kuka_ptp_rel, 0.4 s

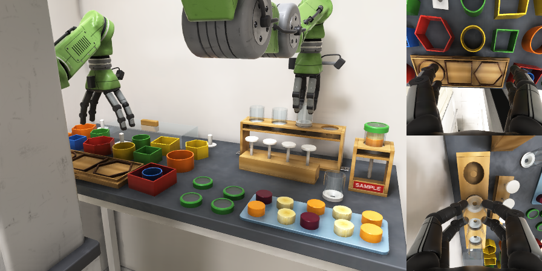R joints 5 29 44 32 131 133 -53, 637 -247 169, 0 0 -100, -100 1 0, 24, tips 19 -18 147, 18 21 146, -18 21 146, -18 -19 146. L joints 12 -39 76 77 117 152 -165, 394 263 137, 0 0 -100, 0 -100 0, 126, tips 18 74 147, 18 -74 147, -18 -74 147, -18 74 147. Torso joints 805. Base. Camera -295 -391 387, 85 43 -31, 44 -90 -2

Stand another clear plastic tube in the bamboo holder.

R: PTP_REL {A1 -0.03, A2 0.10, A3 -1.28, A4 0.39, A5 0.90, A6 -1.35, A7 0.94}
R: GRIP(9.0)
